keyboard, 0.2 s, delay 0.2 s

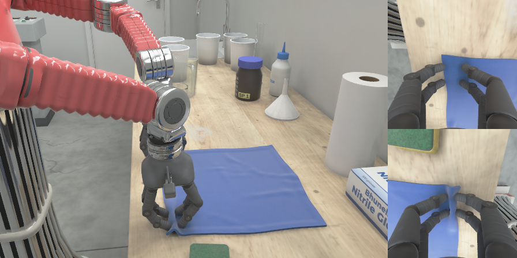R -36 440 515, 6 100 1, -99 6 -15, 12, tips 18 -16 143, 18 12 142, -18 13 143, -18 -14 143. L -71 437 752, 6 100 1, 99 -6 15, 29, tips 18 24 146, 18 -22 146, -18 -22 146, -18 23 146. Camera 1353, 1 44 90, 100 -1 0

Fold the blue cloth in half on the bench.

R> z25 thumb 0 -2 1 index 0 2 0 middle 0 2 1 ring 0 -2 1 L> z4
